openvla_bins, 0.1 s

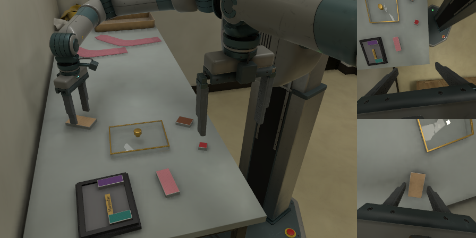R -350 -17 1103, 0 82 58, -27 56 -79, 72. L 117 9 688, 0 82 57, 95 -18 25, 128. Base. Camera 1465, 0 -82 -58

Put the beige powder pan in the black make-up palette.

128 131 130 128 128 128 132 128 128 128 128 128 128 255 128 128 128
